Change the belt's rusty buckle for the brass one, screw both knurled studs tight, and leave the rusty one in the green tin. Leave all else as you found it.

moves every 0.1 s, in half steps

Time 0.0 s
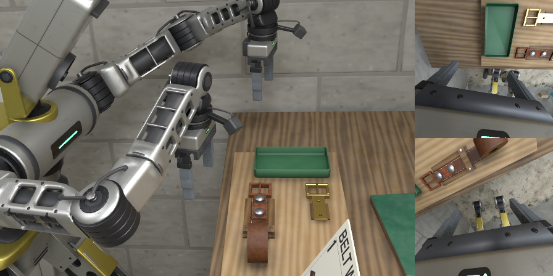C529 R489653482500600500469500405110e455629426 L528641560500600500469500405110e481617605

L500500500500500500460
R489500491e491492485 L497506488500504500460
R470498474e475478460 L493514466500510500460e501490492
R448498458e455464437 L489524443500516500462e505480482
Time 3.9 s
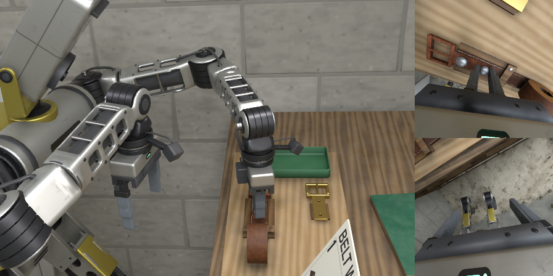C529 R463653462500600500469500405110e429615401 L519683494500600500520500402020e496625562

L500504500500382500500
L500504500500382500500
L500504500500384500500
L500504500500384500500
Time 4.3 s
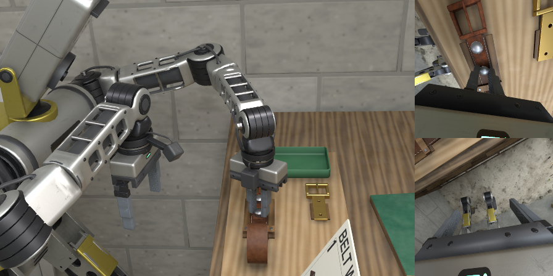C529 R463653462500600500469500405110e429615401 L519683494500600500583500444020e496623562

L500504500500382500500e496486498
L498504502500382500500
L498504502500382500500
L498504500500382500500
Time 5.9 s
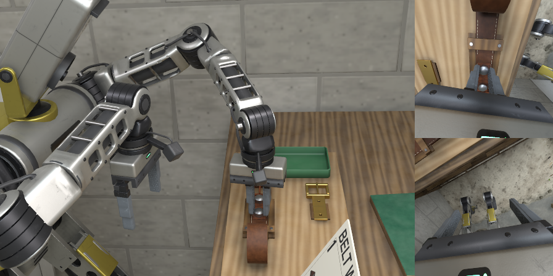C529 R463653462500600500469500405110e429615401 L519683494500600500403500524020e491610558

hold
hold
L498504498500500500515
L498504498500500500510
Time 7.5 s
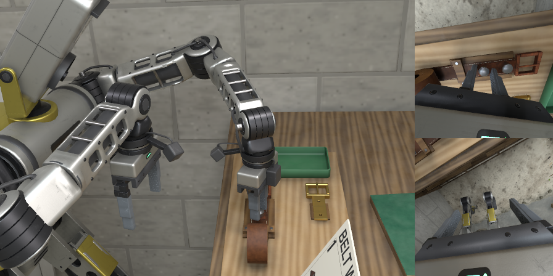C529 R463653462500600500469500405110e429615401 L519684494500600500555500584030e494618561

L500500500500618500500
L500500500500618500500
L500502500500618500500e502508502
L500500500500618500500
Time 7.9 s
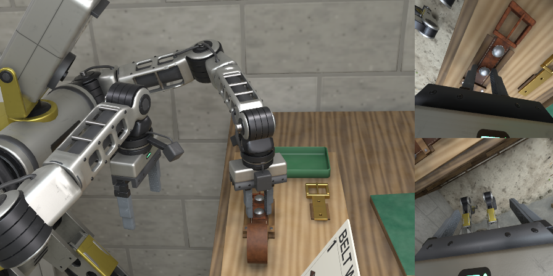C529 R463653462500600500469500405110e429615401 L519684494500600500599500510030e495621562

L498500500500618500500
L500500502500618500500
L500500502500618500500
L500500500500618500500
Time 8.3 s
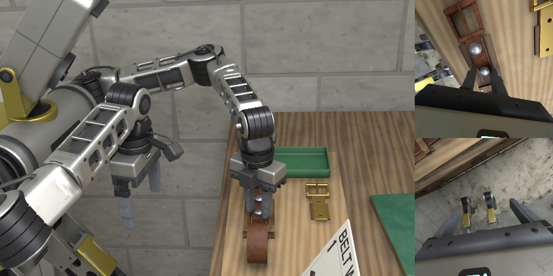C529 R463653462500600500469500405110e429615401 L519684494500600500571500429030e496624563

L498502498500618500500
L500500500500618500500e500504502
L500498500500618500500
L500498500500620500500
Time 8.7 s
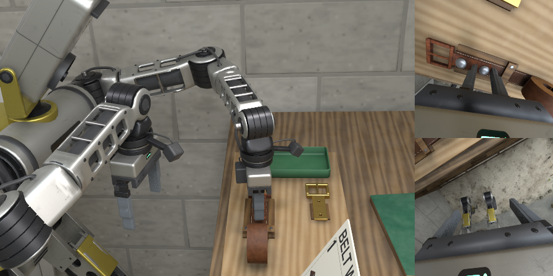C529 R463653462500600500469500405110e429615401 L519683494500600500489500401030e496625563

L500500500500592500470
L500502500500544500500
hold
hold
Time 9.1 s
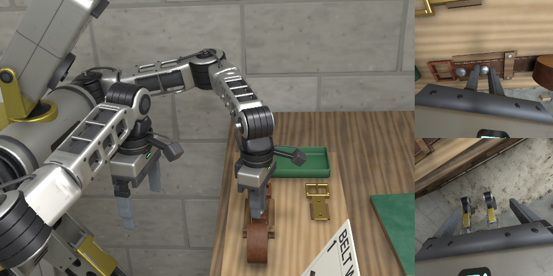C529 R463653462500600500469500405110e429615401 L519683494500600500459500409020e496627563

L500500500500474500500
L500500500500426500500
L500500500500392500500
L500500500500384500500e498486496
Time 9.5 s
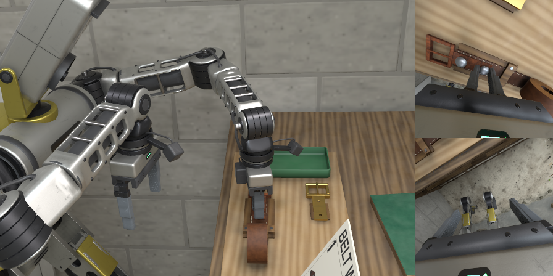C529 R463653462500600500469500405110e429615401 L519683494500600500517500401020e496626563

L500500500500382500500
L500500500500382500500
L500500500500382500500
L500500500500382500500
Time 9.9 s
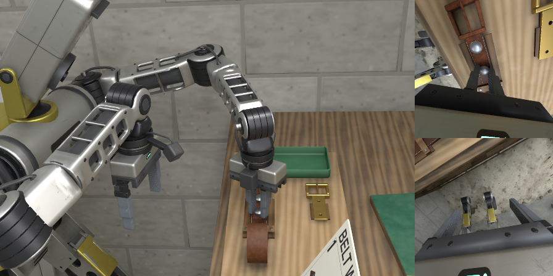C529 R463653462500600500469500405110e429615401 L519683494500600500587500451020e496623562

L498500500500380500500e496484498
L498500502500380500500
L498500502500382502500
L496500502500382502500
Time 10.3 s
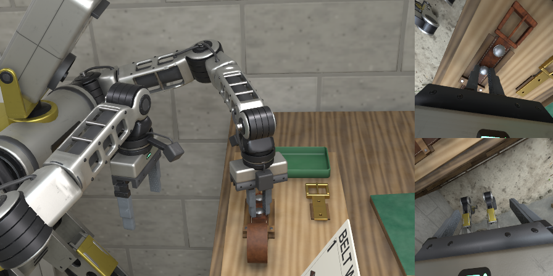C529 R463653462500600500469500405110e429615401 L519683494500600500593500537020e495621562

L496500502500382500500
L496500502500382502500e496482496
L494502502500382502500
R500500500 L494500500500382502500
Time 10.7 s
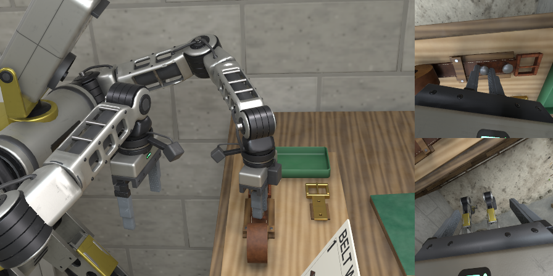C529 R463653462500600500469500405110e429615401 L520683494501600500530500596020e494617561

L494500500500382502500
L494500500500382502500
L494500498500382502500e492480495
L496500498500382502500
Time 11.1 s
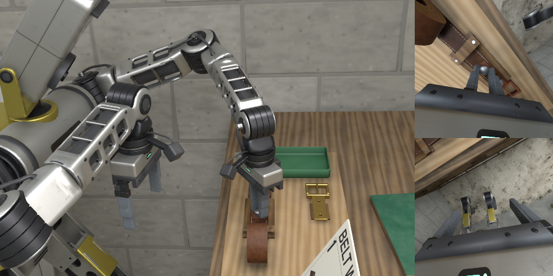C529 R463653462500600500469500405110e429615401 L520683495501600500444500583020e493614560

L496500496498382502500
L496500496498382502500
L496500496500408500500
L498500496500456500500
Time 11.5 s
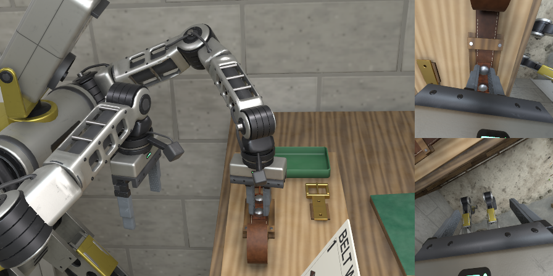C529 R463653462500600500469500405110e429615401 L519683494501600500403500524020e492611558

hold
hold
hold
L498500500500500500514
L498500500500500500510
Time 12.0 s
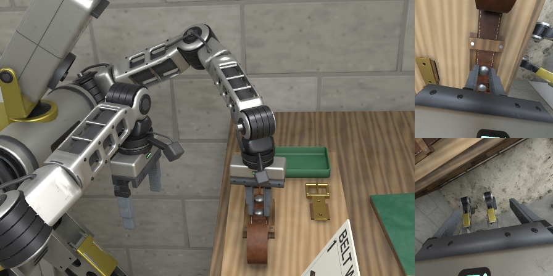C529 R463653462500600500469500405110e429615401 L519683494500600500402500522034e491610558

hold
hold
L500500500500528500500
L500500500500574500500
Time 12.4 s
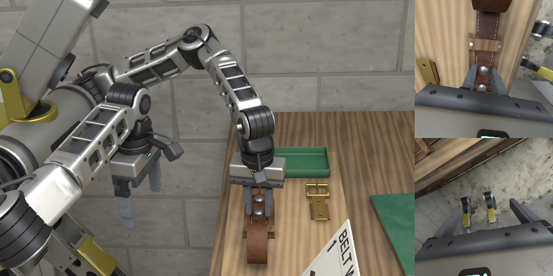C529 R463653462500600500469500405110e429615401 L519683494500600500405500530030e492611558

L500500500500606502500
L500500500500618502500
L500500500500620500500e504512506
L500500500498618500500
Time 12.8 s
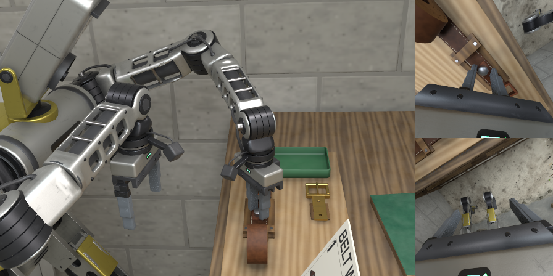C529 R463653462500600500469500405110e429615401 L519683494500600500459500591030e493614560

L500500500498618500500
L500502500500618500500
L500502500500618498500
L500500500500618500500
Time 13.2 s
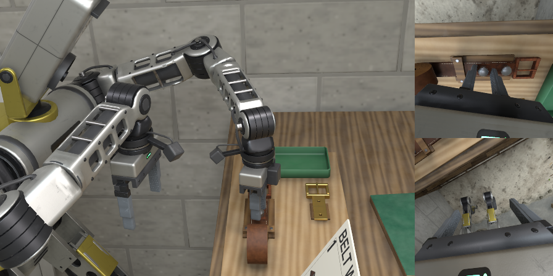C529 R463653462500600500469500405110e429615401 L519683494500600500545500589030e494618561

L500500500500618500500
L500500500500618500500e502508502
L500500500500618500500
L500500500500618500500
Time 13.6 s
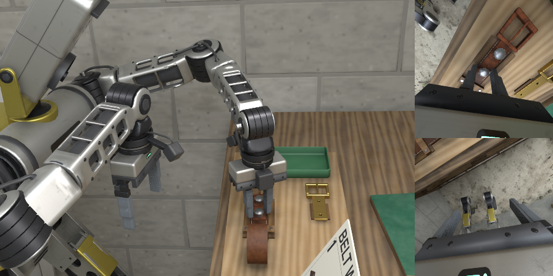C529 R463653462500600500469500405110e429615401 L519683494500600500598500521030e495621562

L500500500500618500500
L500500500500618500500
L500500500500618500500
L500502500500618500500e502506500
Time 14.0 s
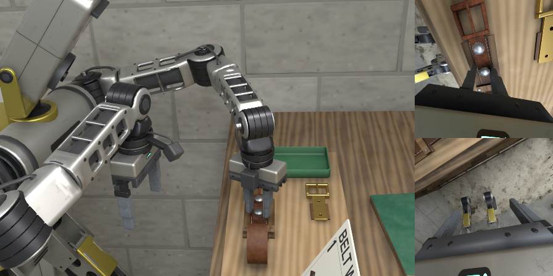C529 R463653462500600500469500405110e429615401 L519683494500600500578500437030e496624562

L500502500500618500500
L500500500500618500500
L500500500500618500500
L500500500500618500500
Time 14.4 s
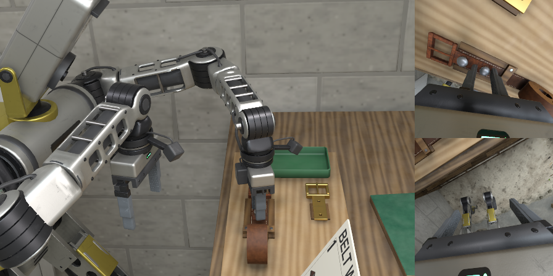C529 R463653462500600500469500405110e429615401 L519683494500600500501500400030e496626563

L500500500500592500470
L500498500500546500500
L500500500
hold
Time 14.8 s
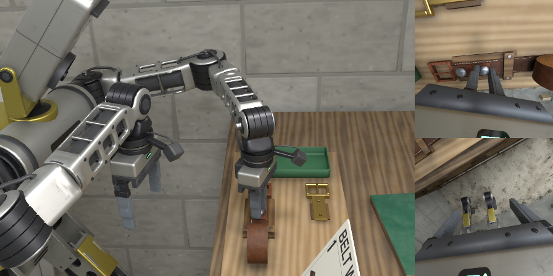C529 R463653462500600500469500405110e429615401 L519683494500600500459500409021e496627563

L500500500502472500500
L500500500500426500500e498488498
L500500500500392500500
L498500500500382500500
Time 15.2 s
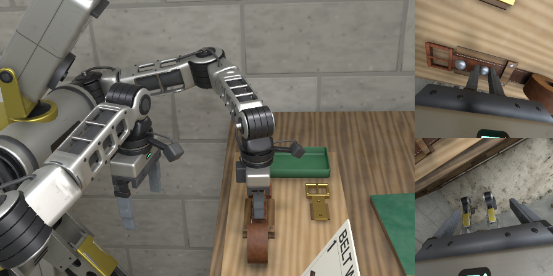C529 R463653462500600500469500405110e429615401 L519683494500600500506500400021e496625563

L498500502500382500500
L500500502500382500500
L500500502500382500500e498486496
L500500500500382500500
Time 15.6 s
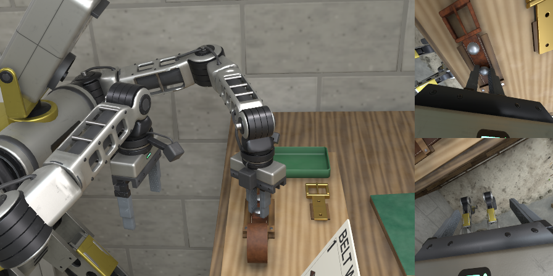C529 R463653462500600500469500405110e429615401 L519683494500600500581500441021e496623562

L498500500500382500500
L498500500500382500500
L498500502500382500500
L498500502500382502500e496484498
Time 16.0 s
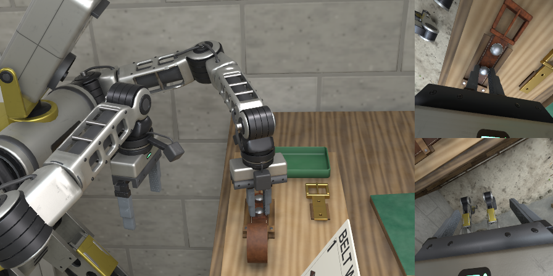C529 R463653462500600500469500405110e429615401 L519683494500600500597500526021e495621562

L496500502500382502500
L496500500500380500500
L496502500500380500500
L496500500500382502500
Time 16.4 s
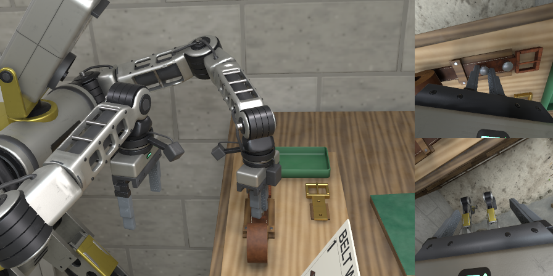C529 R463653462500600500469500405110e429615401 L519683494501600500540500592021e494618561

L496500500500384502500e494482495
L496500498500382502500
L496500498500382500500
L496500498500382500500
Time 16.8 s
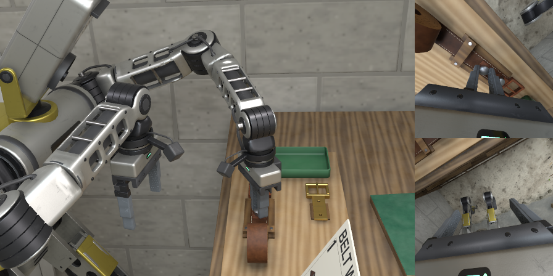C529 R463653462500600500469500405110e429615401 L519683495500600500454500589021e493614560

L496500496500382500500
L496500496498382500500
L498500496498408500500
L498500496498456502500
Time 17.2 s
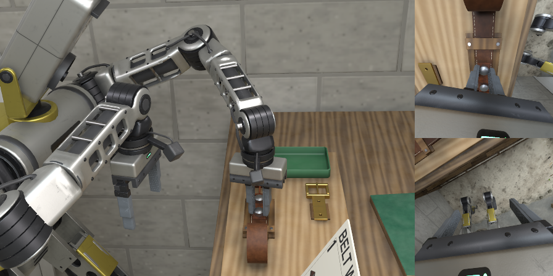C529 R463653462500600500469500405110e429615401 L519683494501600500404500527021e492611559

hold
L498500498500500500500
L498500498500500500500
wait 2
L498500498500502500515
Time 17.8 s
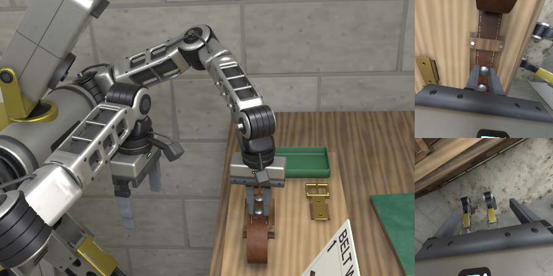C529 R463653462500600500469500405110e429615401 L519683494500600500402500522021e492611559

L498500498500502500509
hold
hold
L502500500500526500500e500500500
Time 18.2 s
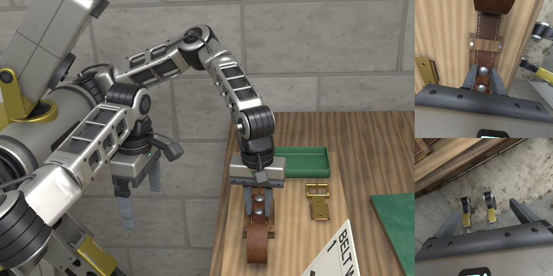C529 R463653462500600500469500405110e429615401 L519683494500600500403500523030e492611558

L500500500500574500500
L500500500500608500500
L500502500500618500500
L500500500500618500500
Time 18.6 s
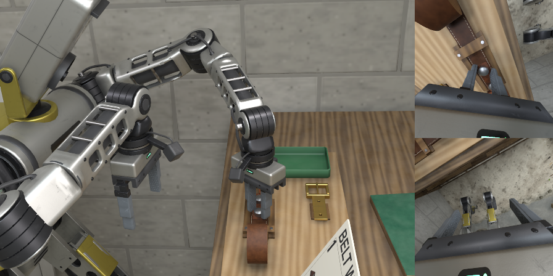C529 R463653462500600500469500405110e429615401 L519683494500600500440500580030e493614560

L500500502500618500500
L500498502500616500500
L500500500500616500500e504510500
L500500498500618500500
